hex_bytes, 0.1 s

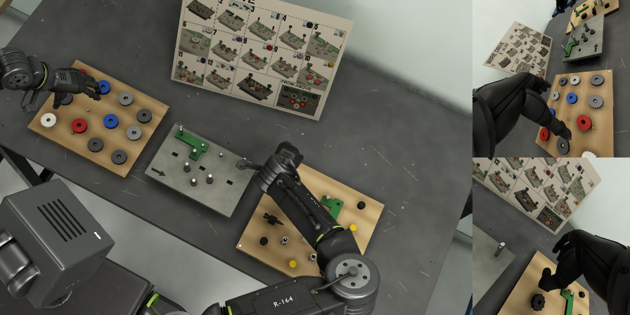R 202 1288 478, 1 100 -1, 46 1 89, 21, tips 14 16 90, 14 63 91, 5 37 62, -9 34 55, -18 33 50. L -282 1252 614, 0 100 0, -95 0 -30, 81, tips 13 10 103, 18 -89 104, 3 -90 105, -11 -90 102, -24 -88 86. Base. Camera 1396, 7 93 36, 100 -8 0

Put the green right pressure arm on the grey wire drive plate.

6E781C8408018087F8BE7800800800800800800800800800800800800800800800800800800800800800000800800800800800800800800800800800800800800800800800800
